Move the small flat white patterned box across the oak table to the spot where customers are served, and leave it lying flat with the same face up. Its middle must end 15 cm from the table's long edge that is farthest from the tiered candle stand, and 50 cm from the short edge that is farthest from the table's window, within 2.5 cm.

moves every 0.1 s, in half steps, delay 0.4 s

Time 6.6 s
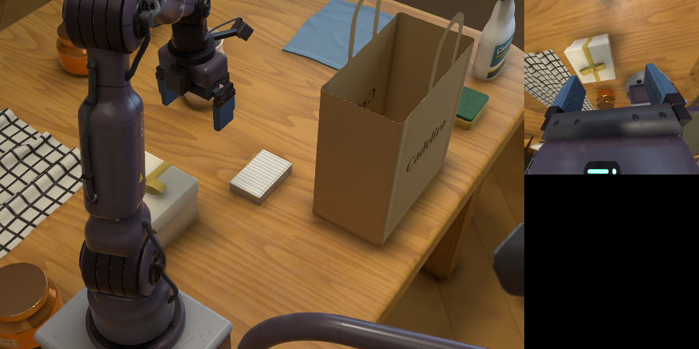C546 R471687465500600501582500443094e459599401

hold
R507510505
R515526515
R528546527
R537562537
R541572541
R545576543
R547576543
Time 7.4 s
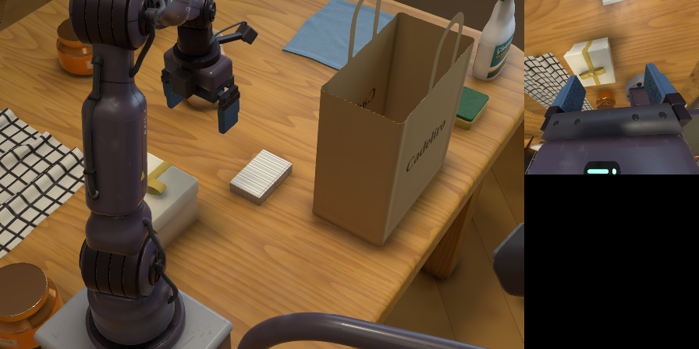C546 R475692468500600501582500443094e461601407

R547576543
R545578543
R542582539
R536582532
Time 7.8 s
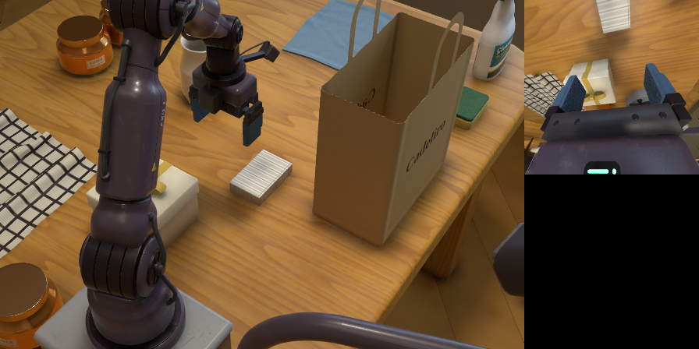C546 R484709478500600500582500443094e468610423

R528576527
R518564518
R507550509
R503530503
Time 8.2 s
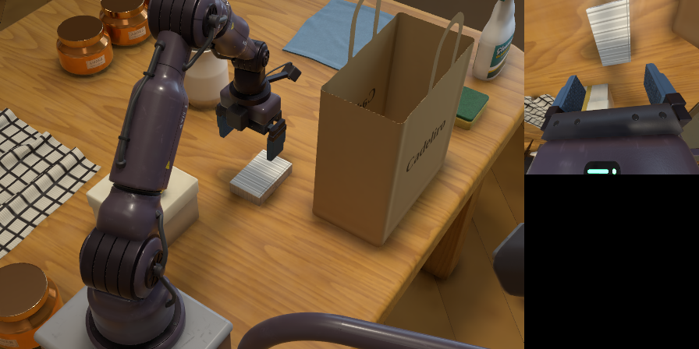C546 R494727486500600500582500443094e475624436

hold
hold
hold
hold
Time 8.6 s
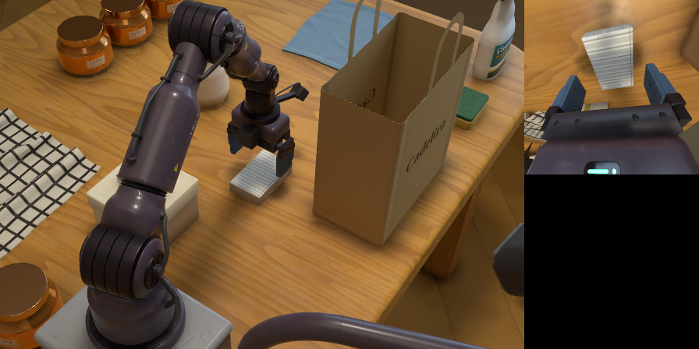C546 R496739488500600500582500443094e478633442

R499512497
R500526496
R500534496
R501536498
R500530500
R501524498
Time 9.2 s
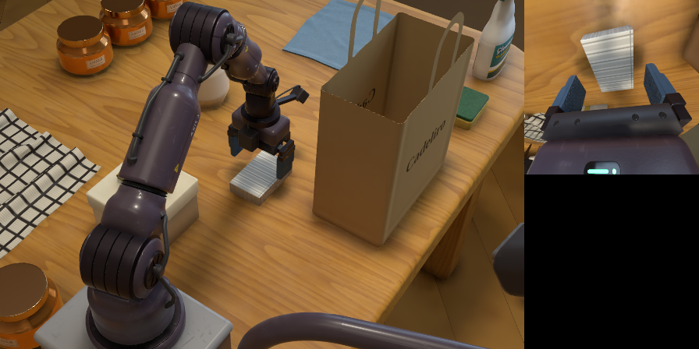C546 R496740488500600501582500443094e478634442

R500516500
R500510500
hold
hold
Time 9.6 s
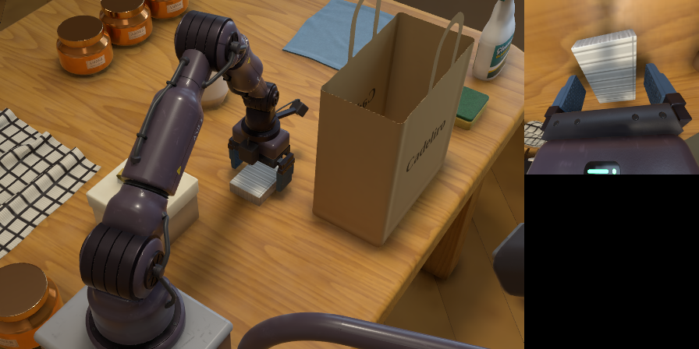C546 R496747488500600501582500443094e479639445

R500500500500500500464
hold
hold
hold
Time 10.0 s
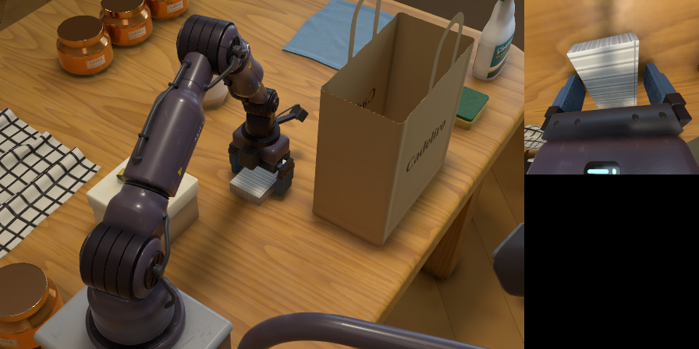C546 R496749488500600501582500443094e479640445

hold
hold
R500476494
R501452483
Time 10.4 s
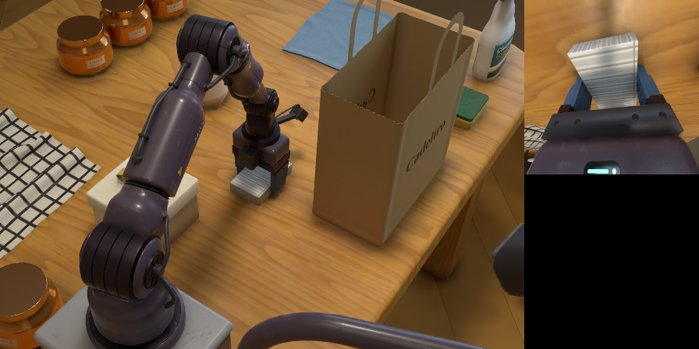C546 R496749488500600501582500443067e479640445

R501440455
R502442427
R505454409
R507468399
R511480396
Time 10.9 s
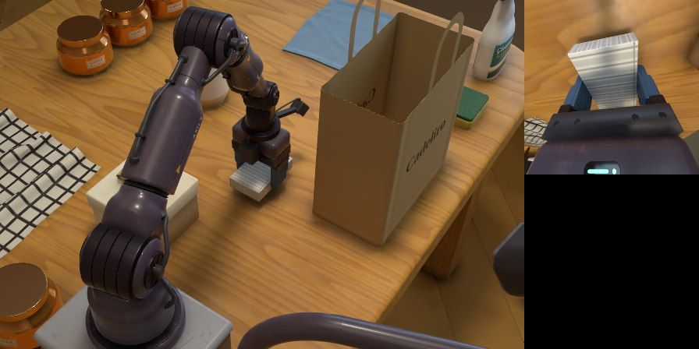C546 R496741483500600501582500443067e479631440

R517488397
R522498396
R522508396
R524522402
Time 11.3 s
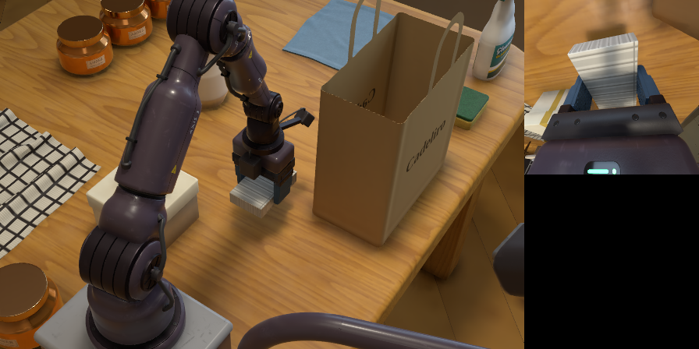C546 R498732458500600501582500443067e480618428

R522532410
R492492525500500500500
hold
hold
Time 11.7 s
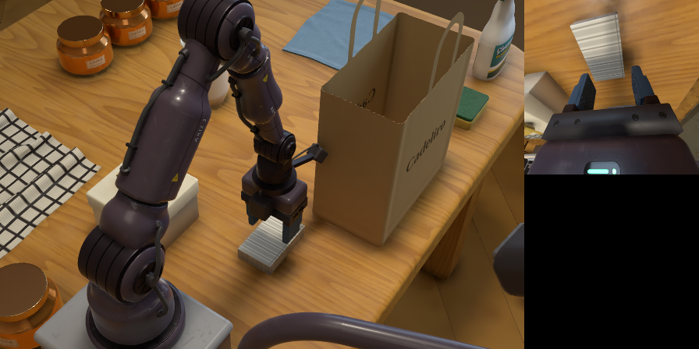C546 R503734439500600501582500443058e487614418

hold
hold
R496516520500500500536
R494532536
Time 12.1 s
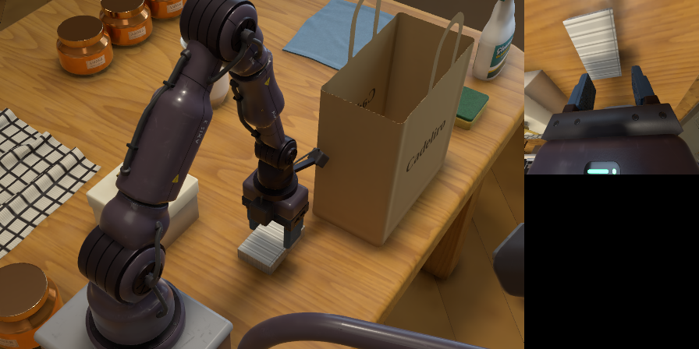C546 R502733442500600501582500443058e485614419

R492536534498498499500
R494534524
R496534514
R500534504
R501530498
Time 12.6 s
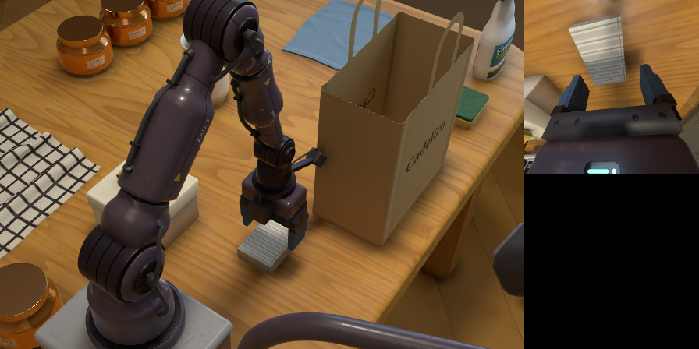C546 R501738446500600501582500443094e486619425

R501522498
R500514500
R502508501
hold
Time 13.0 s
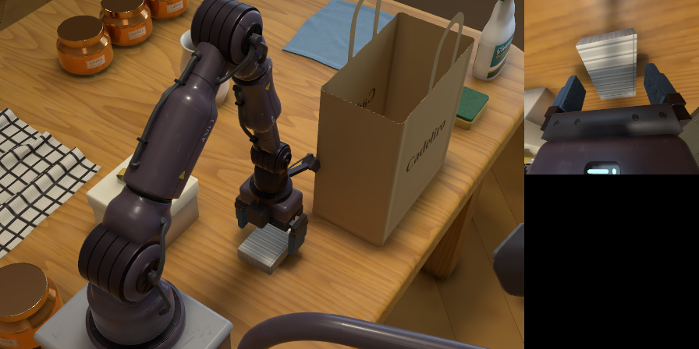C546 R500746449501600500583500444094e488625430

R500502500
R500500500500500500464
hold
hold
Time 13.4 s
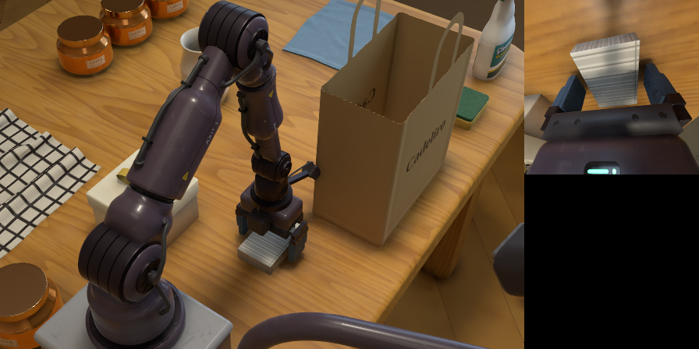C546 R500749449501600500583500444094e489627431

hold
hold
hold
R502480496
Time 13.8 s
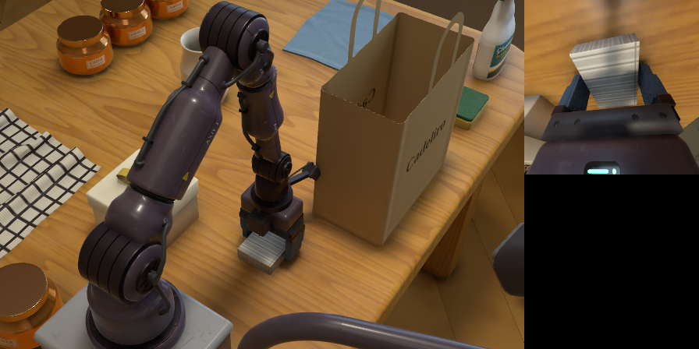C546 R500749449501600500583500444068e489627431

R503458488
R508448464
R517450438
R523472423
R524498421
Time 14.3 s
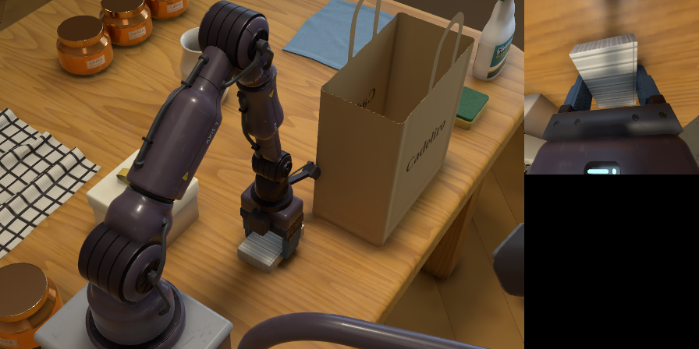C546 R501744448501600501583500444067e488623428

R520522432
R514536450
R510540472
R503538488
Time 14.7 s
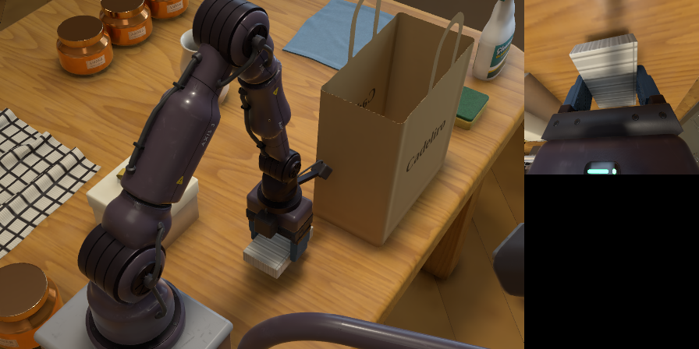C546 R505738434501600501583500444067e491616416

R502530496
R502520501
R500510500
hold
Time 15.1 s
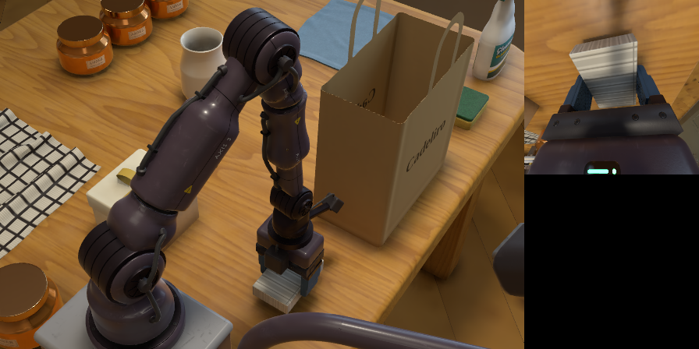C546 R507745425500600500583500444067e499622417

hold
R500500500
hold
hold
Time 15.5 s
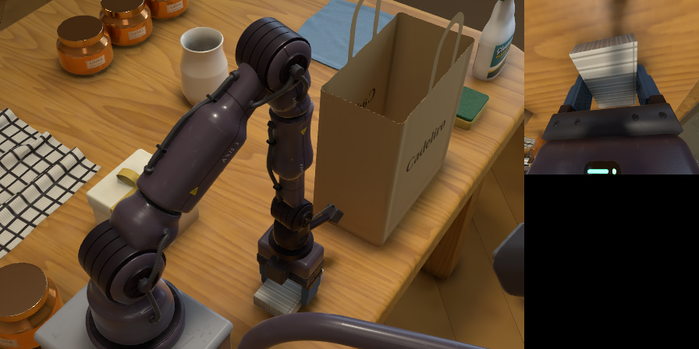C546 R507749425501600500583500444067e500624418

hold
R500500500500500500527
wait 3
R500492500
R497472501
R497450501
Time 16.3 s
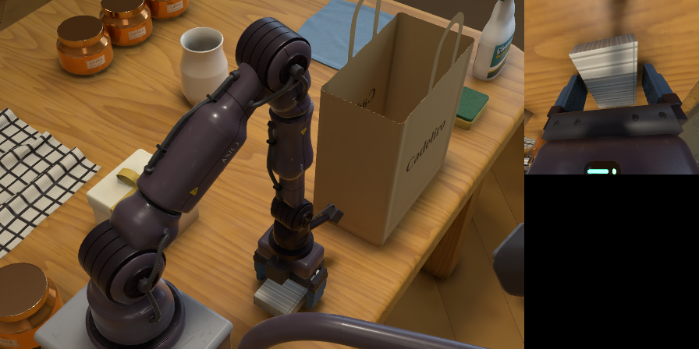C546 R507749425501600501583500444094e500624418

R500428500
R501422498
R501436498
R501458498
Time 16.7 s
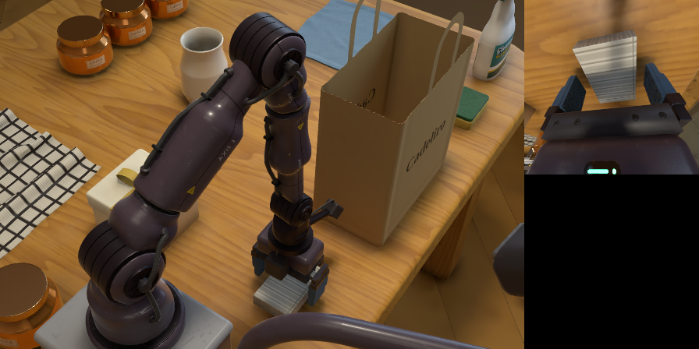C546 R507743425501600501583500444094e497619415

R500480500
hold
hold
hold
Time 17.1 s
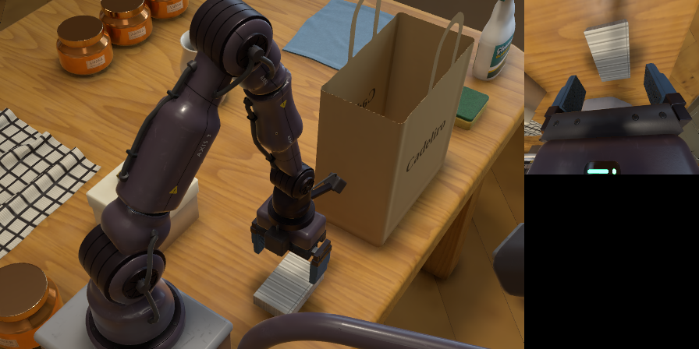C546 R507729424501600501583500444094e488609406

hold
hold
hold
hold
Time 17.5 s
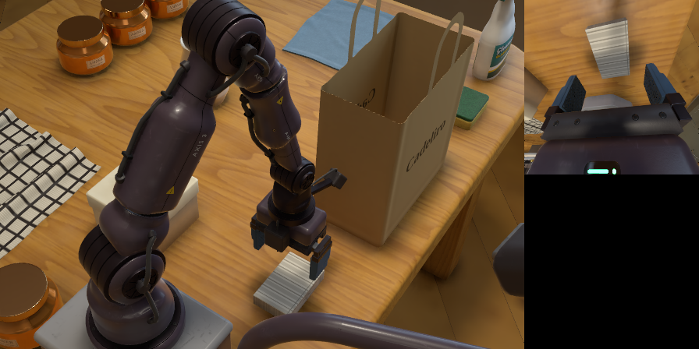C546 R507728424501600500583500444094e487608406

hold
hold
hold
hold
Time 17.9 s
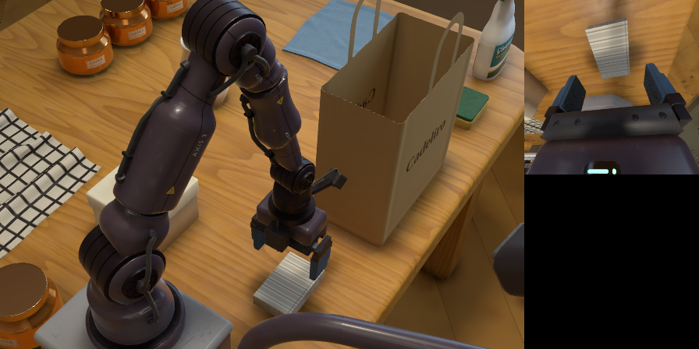C546 R507728424501600500583500444094e487608406

hold
hold
hold
hold
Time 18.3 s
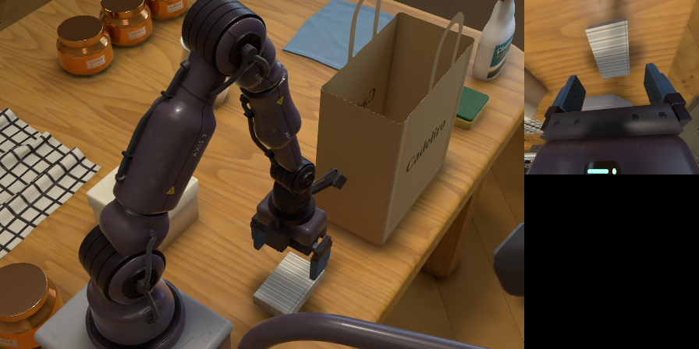C546 R507728424501600500583500444094e487608406

done
